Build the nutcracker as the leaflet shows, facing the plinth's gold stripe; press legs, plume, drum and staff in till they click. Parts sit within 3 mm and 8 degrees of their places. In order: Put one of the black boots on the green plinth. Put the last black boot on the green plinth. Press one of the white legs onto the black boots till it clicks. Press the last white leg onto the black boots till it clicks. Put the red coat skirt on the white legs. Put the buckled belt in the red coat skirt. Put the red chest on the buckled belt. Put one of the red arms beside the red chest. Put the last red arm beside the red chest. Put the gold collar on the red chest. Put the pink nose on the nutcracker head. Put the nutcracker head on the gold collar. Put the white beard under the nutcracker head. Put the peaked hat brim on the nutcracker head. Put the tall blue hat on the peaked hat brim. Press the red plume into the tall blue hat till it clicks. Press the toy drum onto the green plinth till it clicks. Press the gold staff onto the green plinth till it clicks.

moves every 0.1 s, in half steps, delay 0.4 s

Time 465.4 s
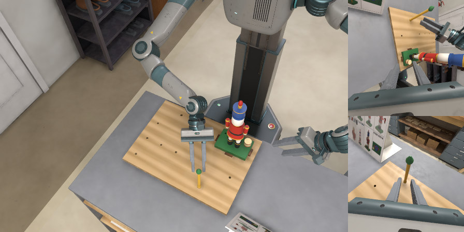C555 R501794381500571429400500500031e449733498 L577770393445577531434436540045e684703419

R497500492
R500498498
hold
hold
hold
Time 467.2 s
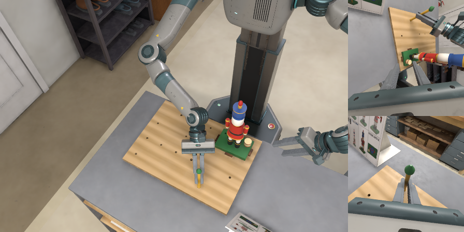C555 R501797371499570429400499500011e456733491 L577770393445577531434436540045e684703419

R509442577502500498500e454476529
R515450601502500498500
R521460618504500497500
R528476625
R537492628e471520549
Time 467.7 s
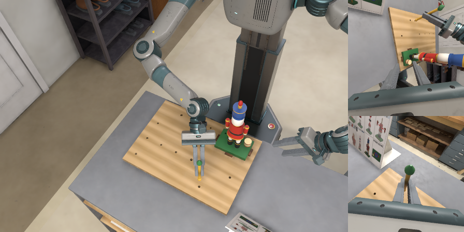C555 R502786377500571429400499500011e451728492 L577770393445577532434436540045e684703419

R543506629e480526545
R548514633e488534542
R557516627
R565520614
R578522590500500502500
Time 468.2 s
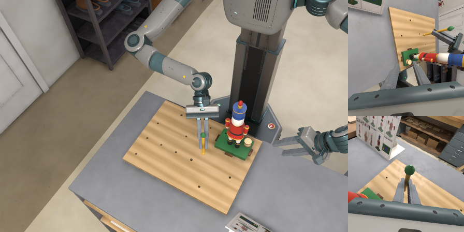C555 R507779403500572430400500500011e441729503 L577770393445577531434436540045e684703419

R588524564498500502500e558556483 L500498502
R585520542e563548473
R568514524498500500500e551534476
R542508514
R519502505
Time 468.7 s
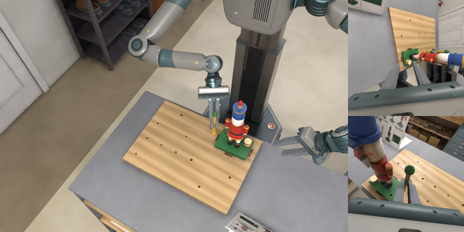C555 R522783428500572430400500500011e442739510 L577770393445577531434436540045e684703419

hold
R501500504
hold
hold
hold
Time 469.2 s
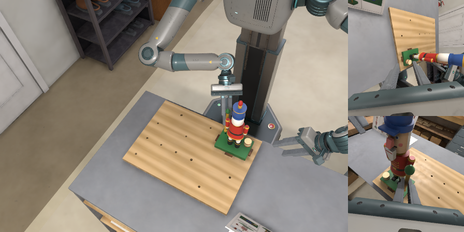C555 R534786432499571430400499500011e453747506 L577770393445577531434436540045e683703419

R500502502498500500500
R500508502
R500514502
R500516502
R500518502
R500518502
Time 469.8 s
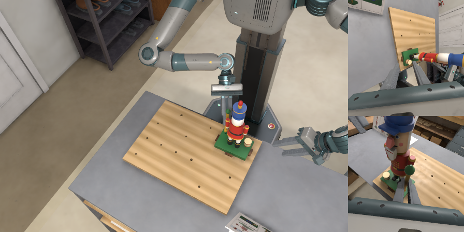C555 R534786432500571429400500500011e453747506 L577770393445577531434436540045e683703419

R501516504
R501520504
R500522500500500498500
R500510500
hold
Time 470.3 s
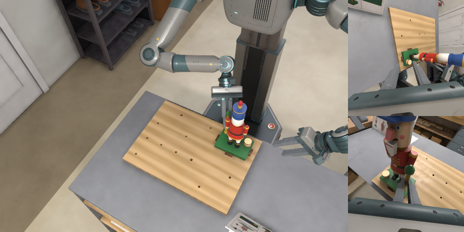C555 R534790432499570429400499500011e454749508 L577770393445577531434436540045e683703419

hold
hold
R500498502
hold
hold
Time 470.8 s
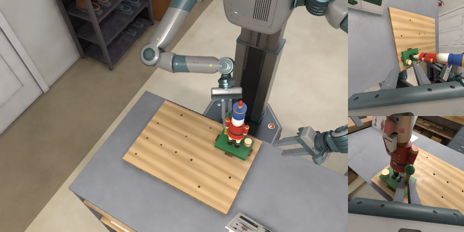C555 R534792433500570429400500500011e454750509 L577770393445577531434436540045e683703419

hold
R501498504
hold
hold
hold
hold
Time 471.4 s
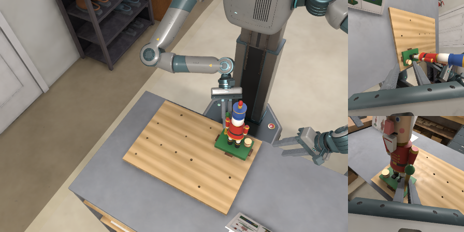C555 R534792433500570429400500500011e454750509 L577770393445577531434436540045e683703419

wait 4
R498498502500500500534
hold
R498498502
hold
R499500504
R501502508
R501498518
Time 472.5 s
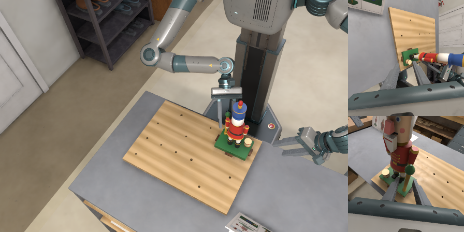C555 R534792433500570429400500500045e454750509 L577770393445577531434436540045e684703419

R501490532
R498482545
R500476555
R496474557502500500500e490498512
R486472557508500499500e483488507
R463470550518500499500e464468505
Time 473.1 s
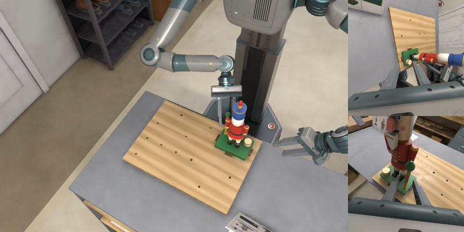C555 R534792436500570429400500500045e454751510 L577770393445577531434436540045e683703419

R433470540532500499500e444440502
R407468530542500500500e427414500
R394470523551500501500e423400501
R404472518548500499500e436408503
R429478512536502499500e456430500
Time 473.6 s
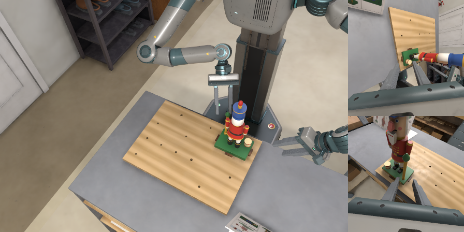C555 R530786448500575434400500500045e450750514 L577770393445577531434436540045e683703419

R457484508522502499500e474458500
R479492507
hold
R498498502502500500500
hold
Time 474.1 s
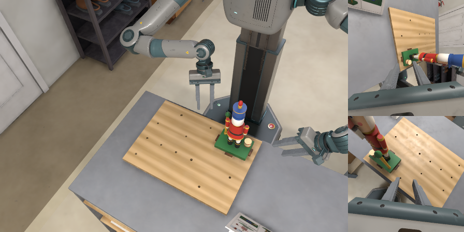C555 R510780452500592462400500500045e435731515 L576770393445577531434436540045e683703419

R500498502
hold
hold
hold
R499500504
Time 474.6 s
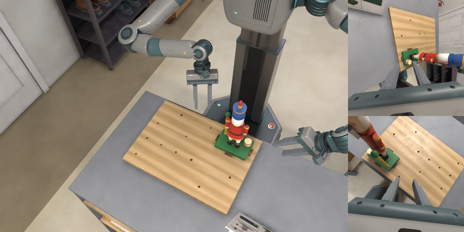C555 R509780452500594465400500501045e433729514 L577770393445577531434436540045e684703419

hold
hold
hold
hold
hold
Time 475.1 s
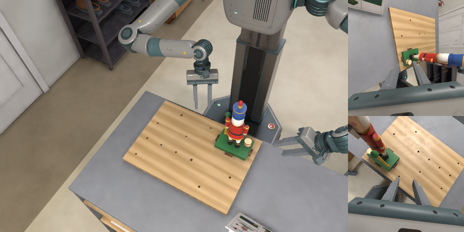C555 R509780452500594465400500501045e433729514 L577770393445577531434436540045e684703419

hold
